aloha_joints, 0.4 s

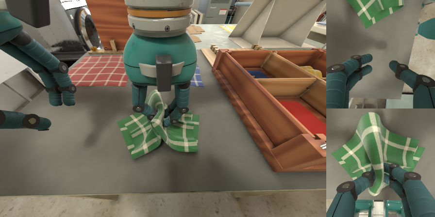R joints 91 32 -87 114 -101 78 7, 322 2 51, 0 0 -100, 9 -100 0, 0, tips 0 -10 147, 12 6 147, -12 6 148. L joints 97 69 -95 139 -96 69 -89, 299 174 102, 0 0 -100, -100 -2 0, 30, tips 0 24 146, 12 -23 147, -12 -23 147. Torso joints 475. Base. Head 0 48. Camera 187 0 226, 67 0 -74, 0 -100 0
[1.697, 1.203, -1.658, 2.420, -1.680, 1.211, -1.546, 0.24, 0.000, 0.024, 0.146, 0.012, -0.023, 0.147, -0.012, -0.023, 0.147, 1.591, 0.558, -1.515, 1.993, -1.757, 1.361, 0.117, 0.00, 0.000, -0.010, 0.147, 0.012, 0.006, 0.147, -0.012, 0.006, 0.148, 0.475, 0.000, 0.000, 0.000, 0.000, 0.838]

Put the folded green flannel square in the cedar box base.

[1.696, 1.202, -1.658, 2.420, -1.680, 1.211, -1.546, 0.24, 0.000, 0.024, 0.146, 0.012, -0.023, 0.147, -0.012, -0.024, 0.147, 1.620, 0.575, -1.484, 2.005, -1.712, 1.384, 0.111, 0.00, 0.000, 0.018, 0.130, 0.012, -0.015, 0.136, -0.012, -0.017, 0.136, 0.475, 0.000, 0.000, 0.000, 0.000, 0.838]
